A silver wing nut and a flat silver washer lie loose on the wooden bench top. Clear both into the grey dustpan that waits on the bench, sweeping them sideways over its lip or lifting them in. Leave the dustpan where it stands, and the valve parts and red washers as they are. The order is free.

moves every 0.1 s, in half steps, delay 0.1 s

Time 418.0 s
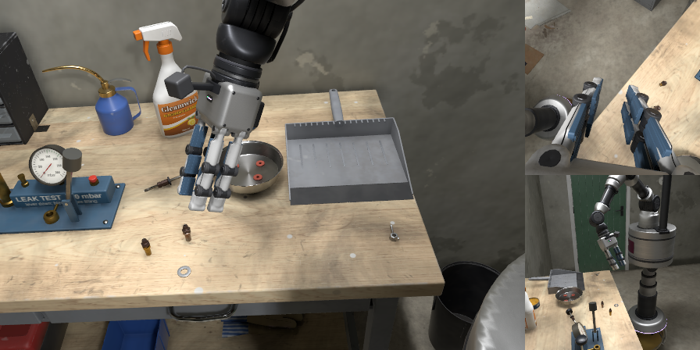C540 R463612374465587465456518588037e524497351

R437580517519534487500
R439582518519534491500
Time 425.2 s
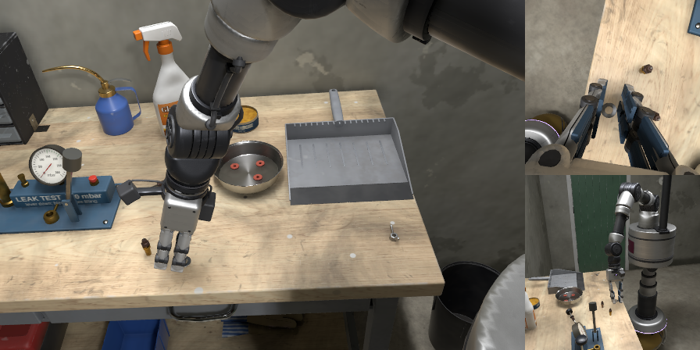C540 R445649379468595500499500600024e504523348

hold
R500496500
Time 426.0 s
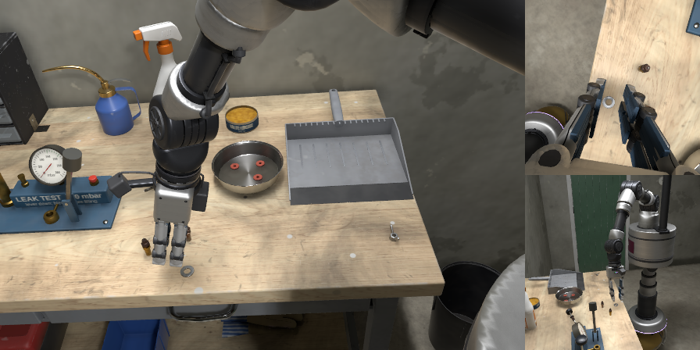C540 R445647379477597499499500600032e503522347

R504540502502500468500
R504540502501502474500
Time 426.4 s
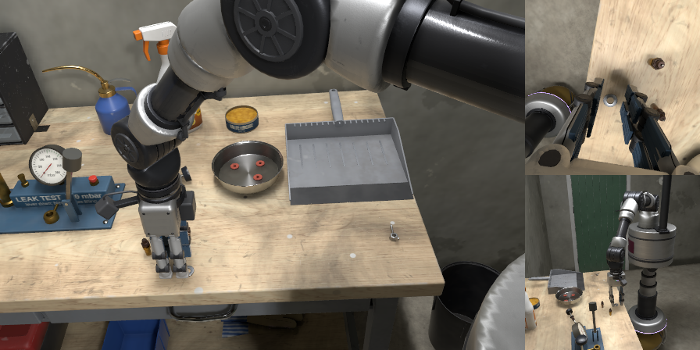C540 R445655380497600500499500600034e498535345

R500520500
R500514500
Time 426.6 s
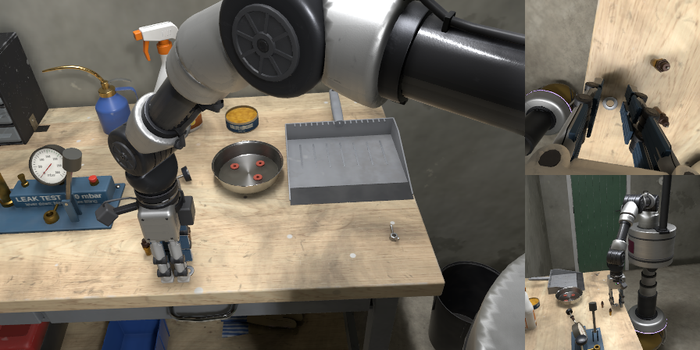C540 R445658380499600500499500600034e497539345

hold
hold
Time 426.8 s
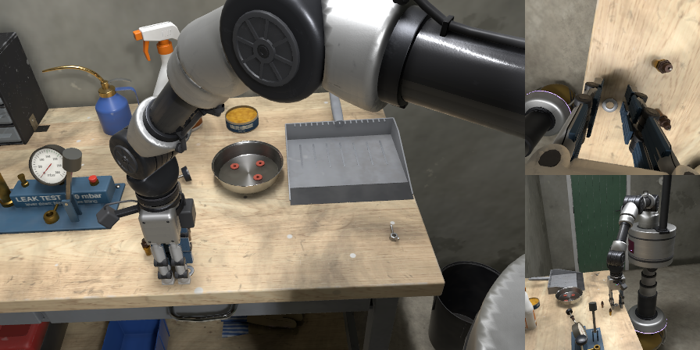C540 R445659380498600500499500600034e497540345

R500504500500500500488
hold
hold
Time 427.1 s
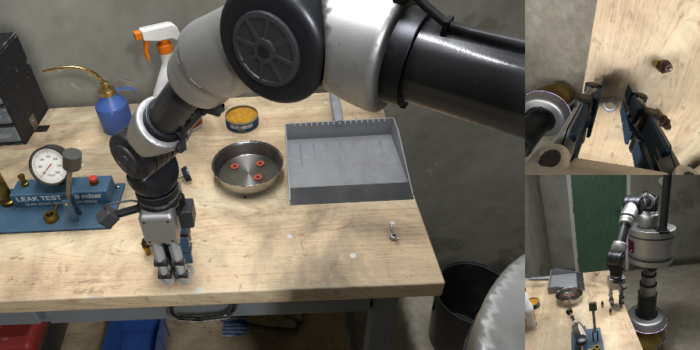C540 R445659380499600500499500600034e497540345

hold
hold
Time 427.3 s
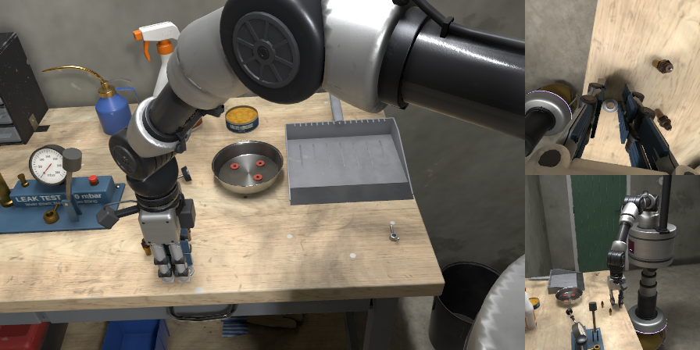C540 R445659379499600500499500600024e497540345

R500496500
R500486500
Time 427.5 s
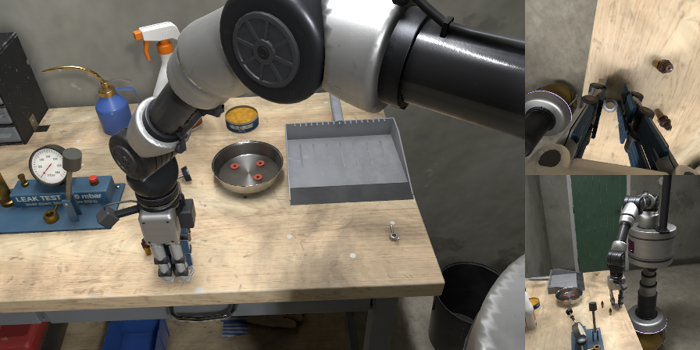C540 R445659380499600500499500600024e497540345

R500468500
R500456500
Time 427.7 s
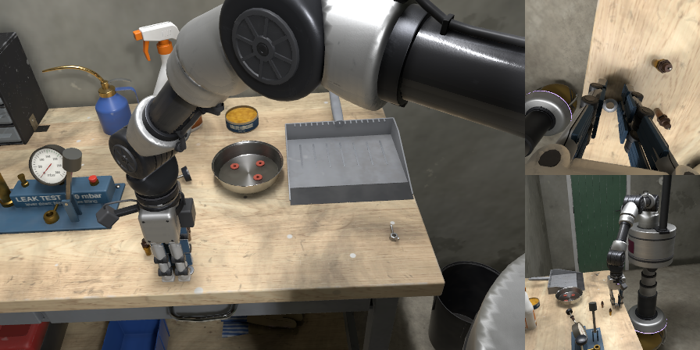C540 R445658380499600500499500600024e497539345

R499452502
R500456500
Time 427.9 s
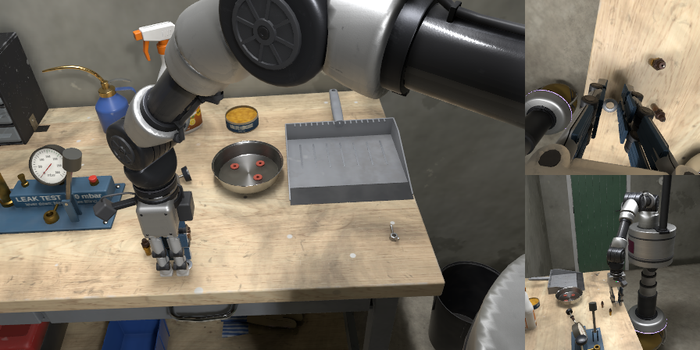C540 R445653380498600500499500600024e497535344

R500472500
hold
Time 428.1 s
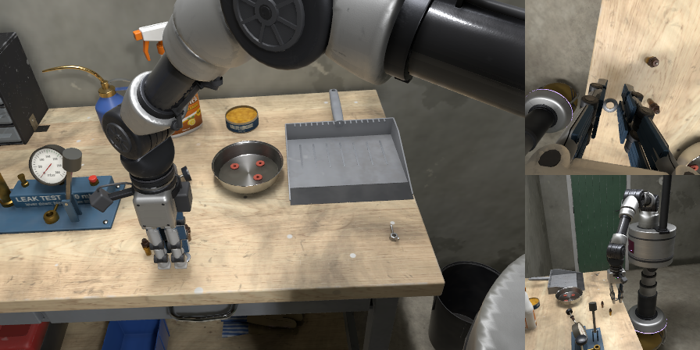C540 R445649380498600500499500600024e498531344

hold
hold
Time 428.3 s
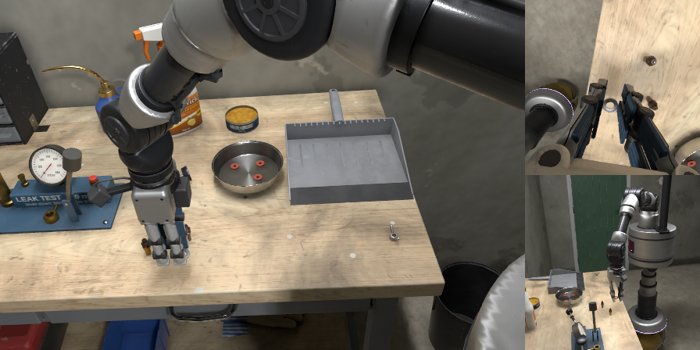C540 R445647380498600500499500600024e498530344

R517494515499506502500
R536490532497510505500
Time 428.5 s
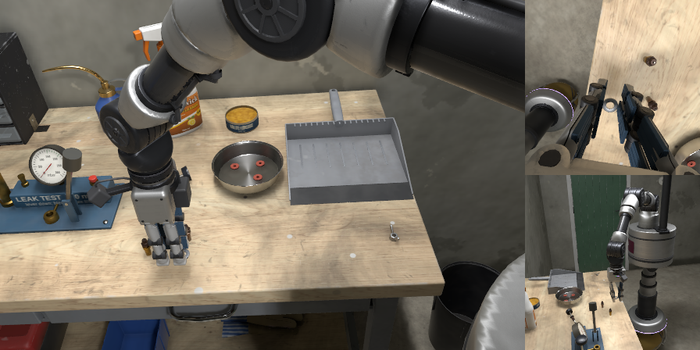C540 R446647380498600500499500600024e498530344

R558484551494516508500
R571484561493520510500
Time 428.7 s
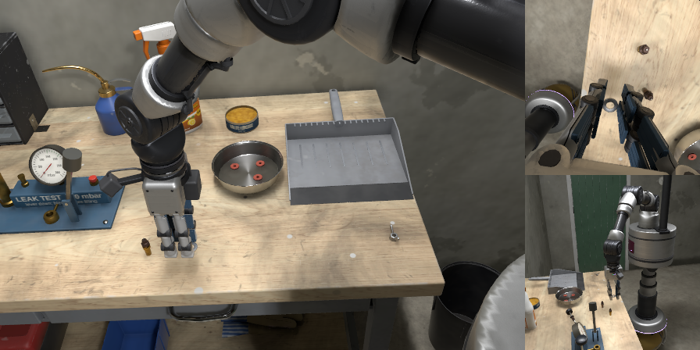C540 R450646384496600499504501600024e500528346

R580482570494524513500
R587484573494526513500
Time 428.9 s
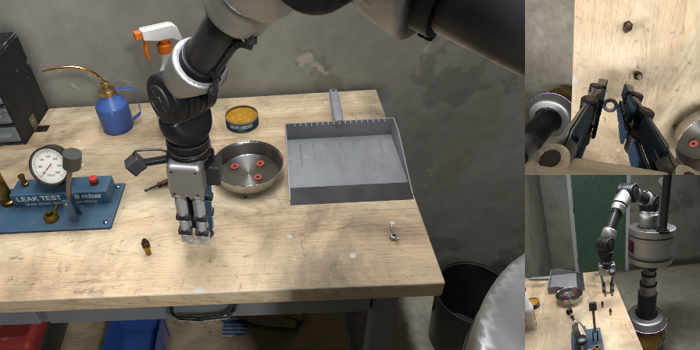C540 R458644390492600497511504599024e505524351

R590486577497528512500
R590490577501526512500
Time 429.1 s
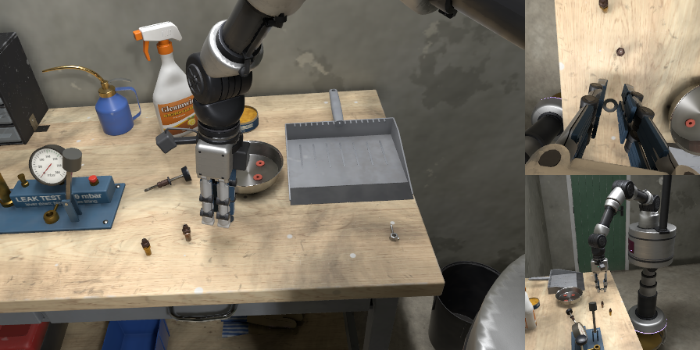C540 R467642398487599496520507598024e512521356

R591492575503526512500
R593492576504528511500
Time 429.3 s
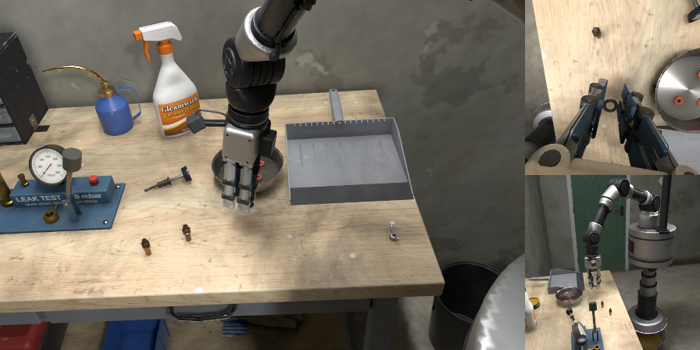C540 R476642406482598498529507595024e519519361

R594496574504528511500
R593498576507526510500
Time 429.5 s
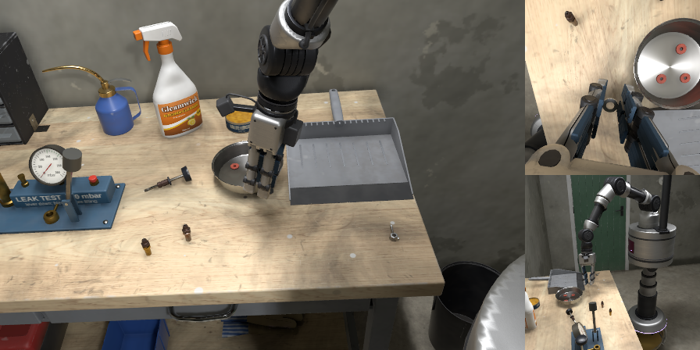C540 R485641414478598501538508592024e525517365

R592502573509526509500
R592506573512526508500
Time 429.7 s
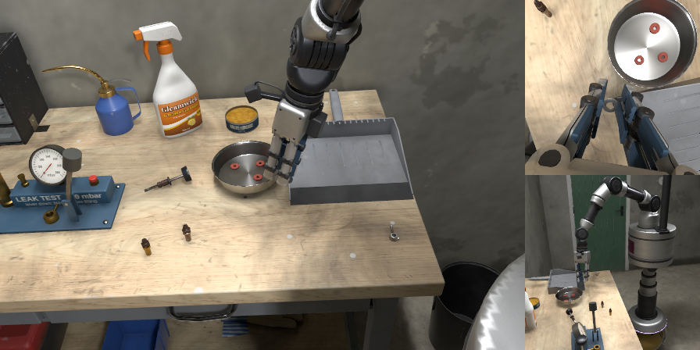C540 R494641422474597506546507588024e532517368

R594514574513526506500
R592520573513526506500
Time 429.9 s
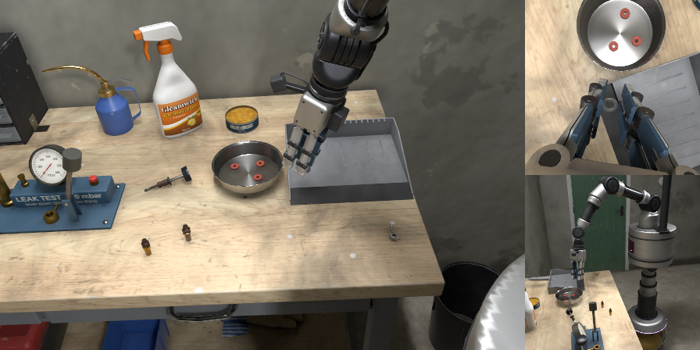C540 R504642429472595512554505584024e539517371

R582532566512522503500
R569542556511518501500
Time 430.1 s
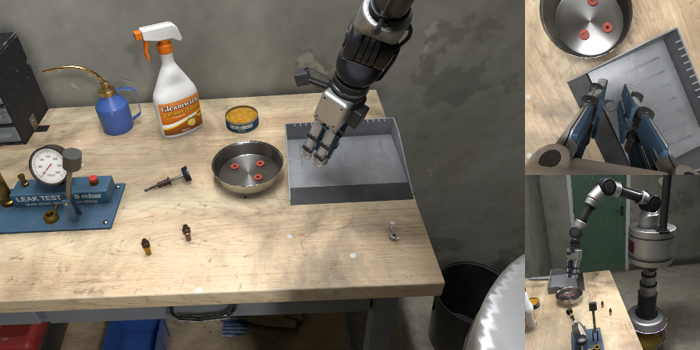C540 R513644437472594519562503579024e544519374

R546546539507512499500
R526544521504506500500
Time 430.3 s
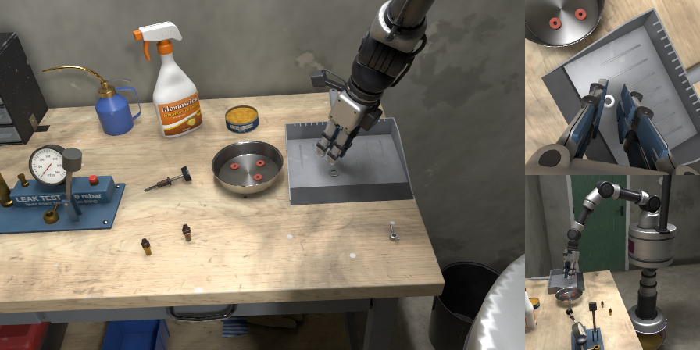C540 R520649442473593523566501575022e549523377

R508534506
R502520501
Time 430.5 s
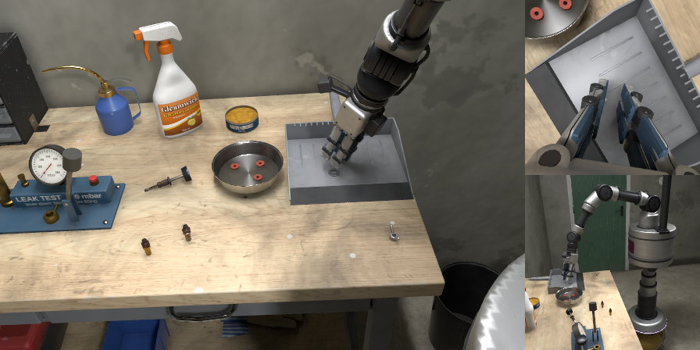C540 R522653444473593524567500574022e550527379

R498510499
R498506499500502500515
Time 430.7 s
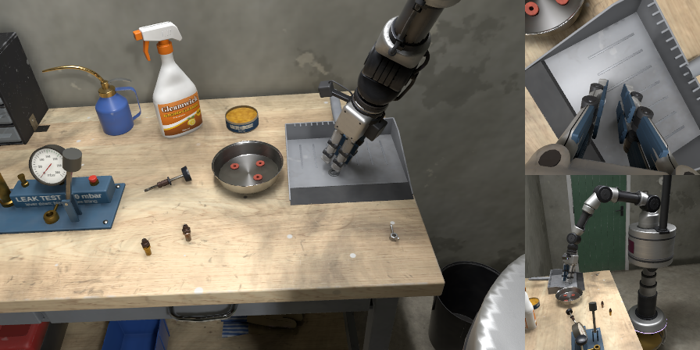C540 R522655444473593525567500574022e550529379

hold
R500500500500500500500
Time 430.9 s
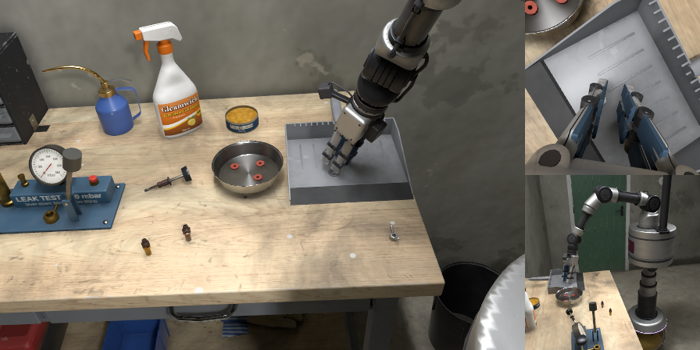C540 R522655444473593525568500574026e550530379

hold
hold
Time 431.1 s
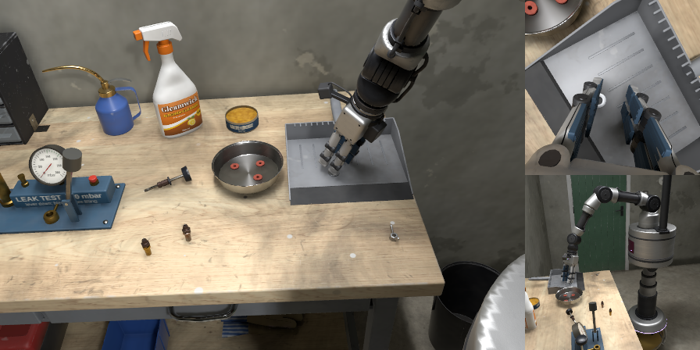C540 R522655444473593525567500574037e550530379

hold
R503480495
R505460485
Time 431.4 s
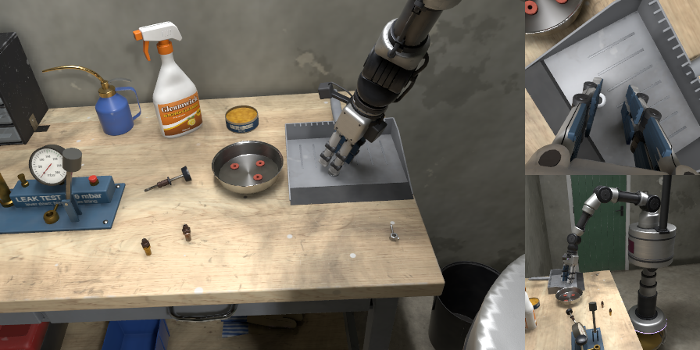C540 R522655444473593525567500574037e550530379

R514448465498504504500
R524452443495506506493
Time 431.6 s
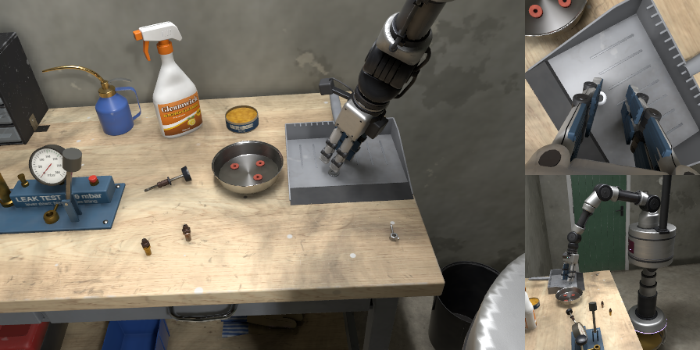C540 R522651442473593525568500574037e550526378

R530464435495510511500
R528476434495512511500
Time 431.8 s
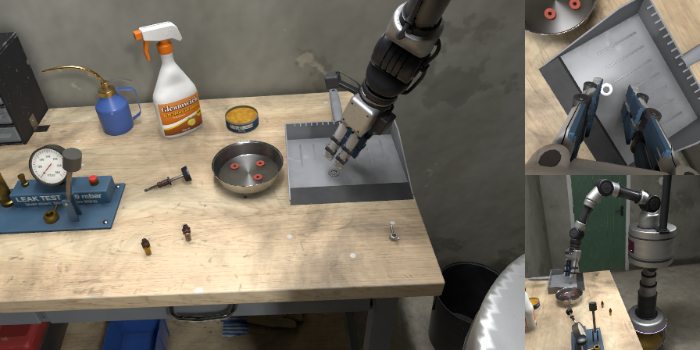C540 R524646437472593524569502572036e552518376

R527486431496512509500
R526490430497512505500
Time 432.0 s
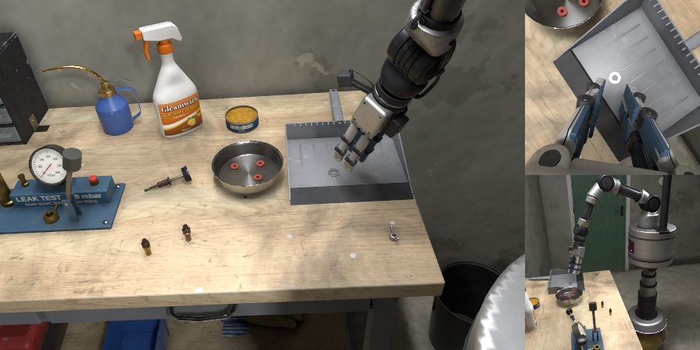C540 R527643430469592525572506569030e555513374

R527496431499512502500
R526500430499512497500
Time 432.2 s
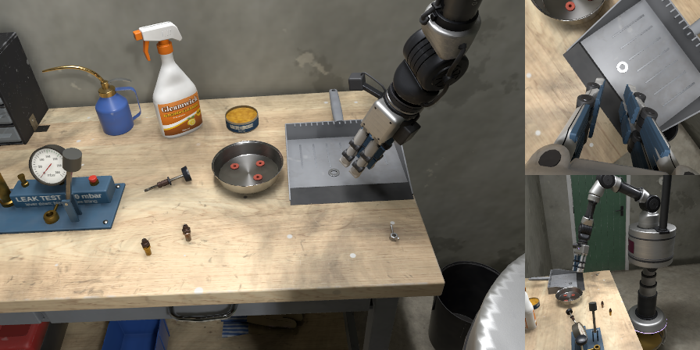C540 R530642423468591525575508566030e556509373

R523504431499508493500
R521506430498506490500
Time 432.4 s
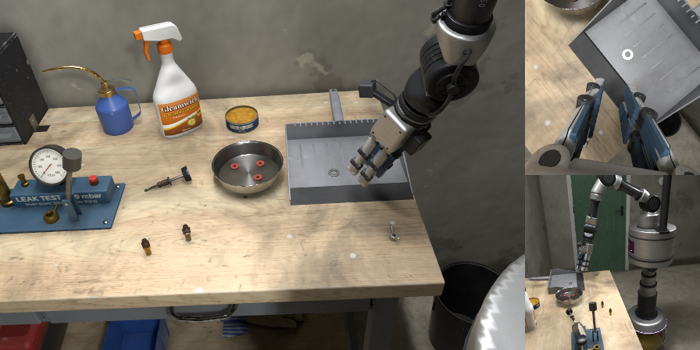C540 R533642417469591527578508562030e557506371

R522510433497506488500
R520514439498504486500
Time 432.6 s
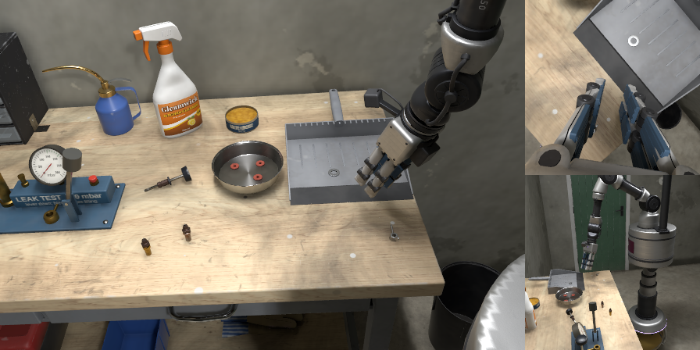C540 R535642410473592527579505561030e556503370

R516516446495502487500
R515516454493500490500
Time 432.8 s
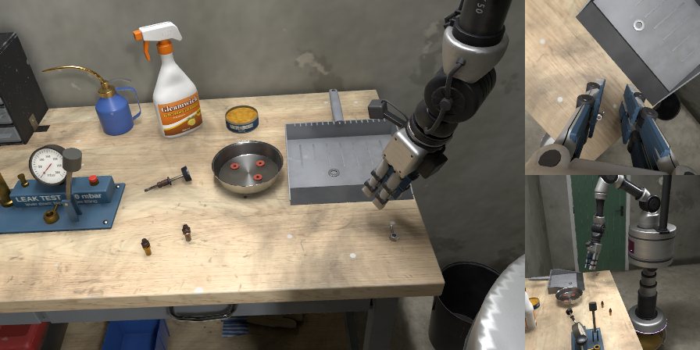C540 R538643403478594527581502559030e555502369

R511512472
hold
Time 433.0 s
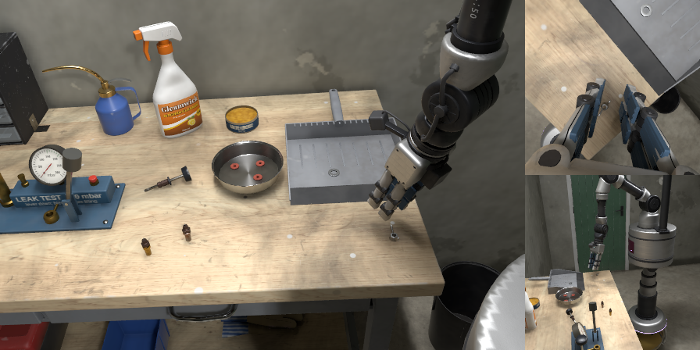C540 R539645398482595525581500559030e554503369

hold
R498500499498502499500
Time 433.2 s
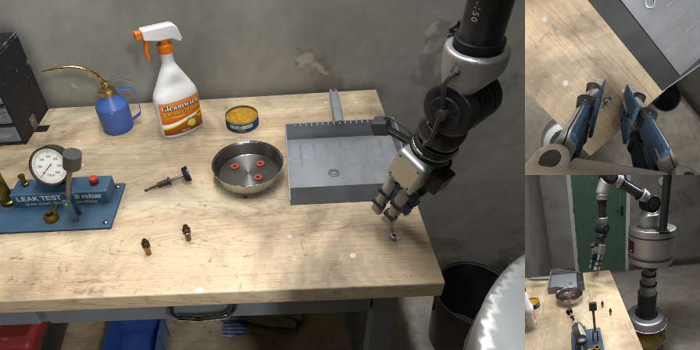C540 R540645397482595525581500559030e554503369

hold
R500500500500500500500
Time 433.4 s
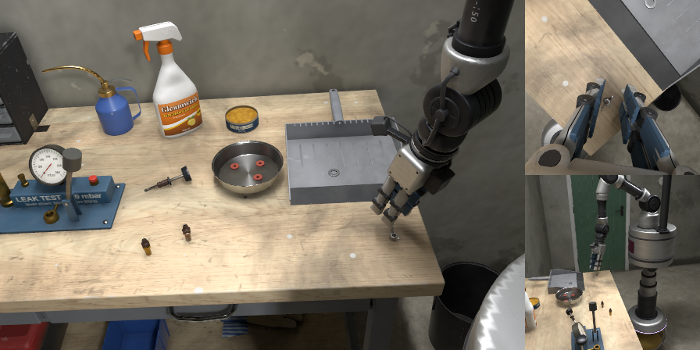C540 R540646397482595524581500559030e553503369

R500508500
R500522496
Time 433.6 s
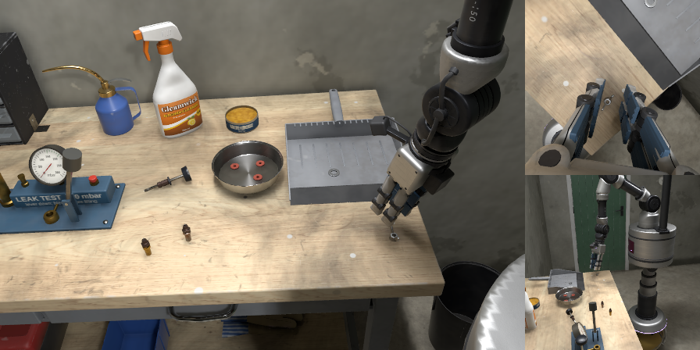C540 R539645397482595524581500559030e553503369

R498534495
R499542497
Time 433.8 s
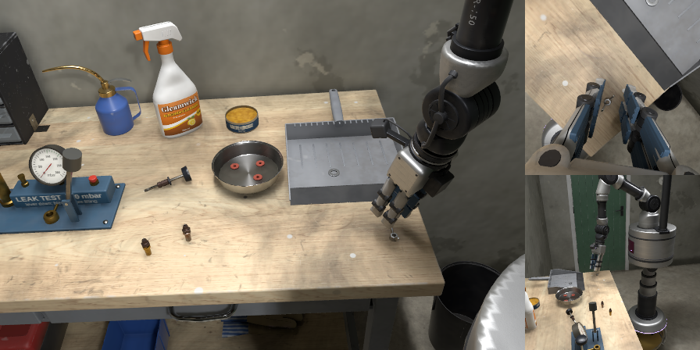C540 R540647396482595524581500559030e553505370

R500540500
R500532500
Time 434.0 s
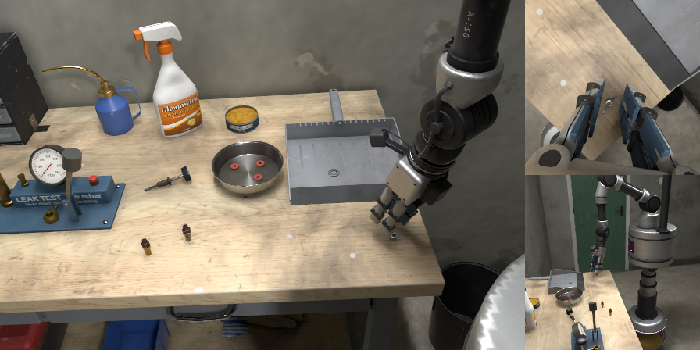C540 R539652396482595524581500559030e552509372

R500520500
R500510500
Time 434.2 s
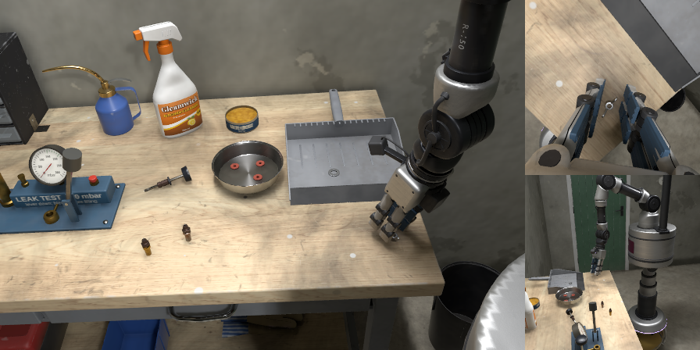C540 R539655396482595524581500559030e552512373

R500504500
hold
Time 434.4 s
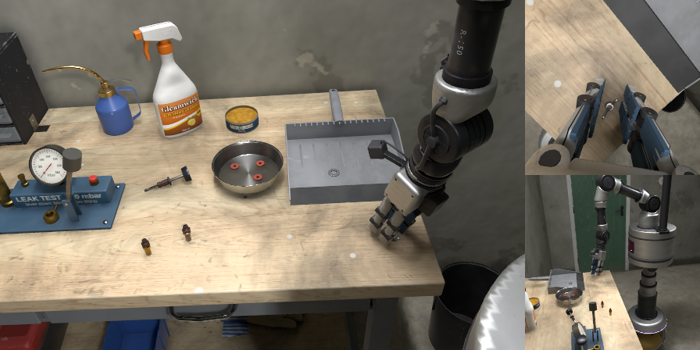C540 R539656396482595524581500559030e552513374

hold
R500500500500500500470
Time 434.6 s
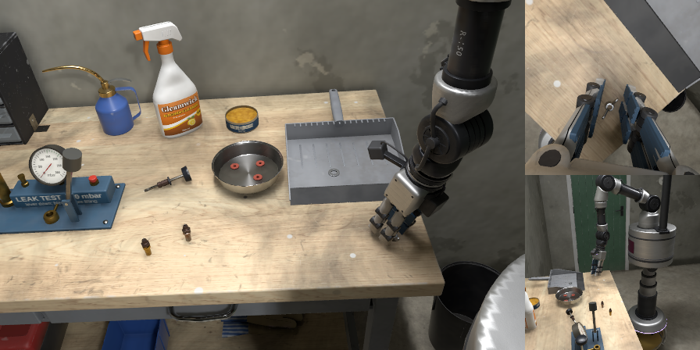C540 R539657396482595524581500559030e552513374

hold
hold
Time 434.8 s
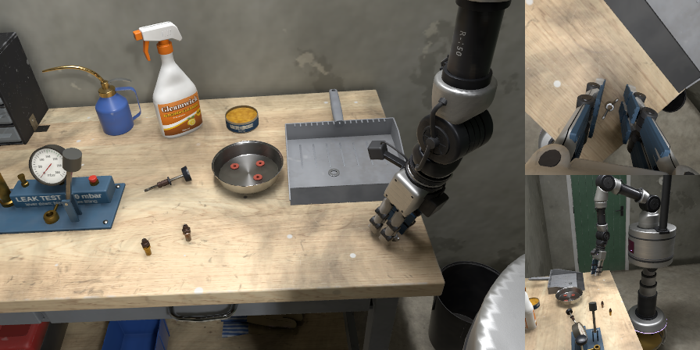C540 R539657396482595524581500559028e552513374

hold
hold
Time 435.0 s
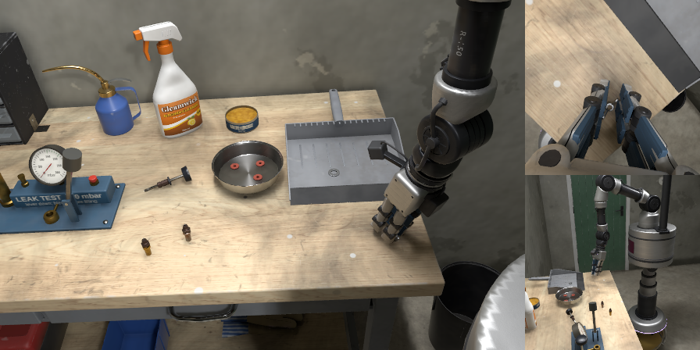C540 R539657396482595524581500559014e552513374

hold
hold
